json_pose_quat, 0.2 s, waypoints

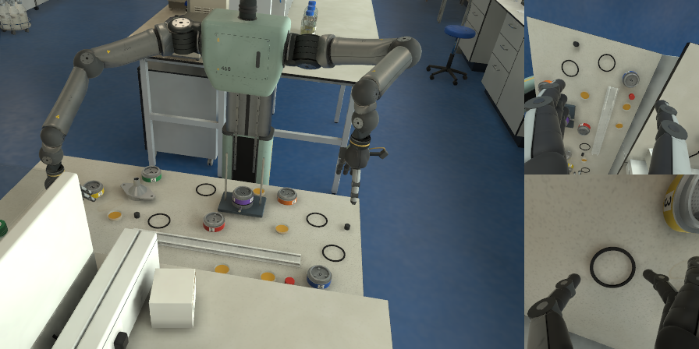R 489 -581 43, -2 0 -100, -65 76 1, 94, tips 0 -57 145, 23 102 129, 0 55 147, -23 103 129. L 483 430 334, 0 -1 -100, 98 18 0, 126, tips 0 76 145, 23 -74 147, 0 -74 147, -23 -74 147. Base. Camera 1661 288 1162, -81 -9 -58, -16 98 7
{"right": {"position": [0.489, -0.581, 0.043], "rotation": [0.008, 0.345, -0.939, -0.001], "gripper": 0.094, "thumb": [0.000, -0.057, 0.145], "index": [0.023, 0.102, 0.129], "middle": [0.000, 0.055, 0.147], "ring": [-0.023, 0.103, 0.129]}, "left": {"position": [0.483, 0.430, 0.334], "rotation": [0.002, 0.640, 0.768, -0.004], "gripper": 0.126, "thumb": [0.000, 0.076, 0.145], "index": [0.023, -0.074, 0.147], "middle": [0.000, -0.074, 0.147], "ring": [-0.023, -0.074, 0.147]}, "base": [0.000, 0.000, 0.000]}

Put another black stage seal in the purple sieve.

{"right": {"position": [0.491, -0.579, 0.034], "thumb": [0.000, -0.056, 0.145], "index": [0.023, 0.101, 0.130], "ring": [-0.023, 0.102, 0.129]}, "left": {"rotation": [0.002, 0.641, 0.768, -0.005]}}
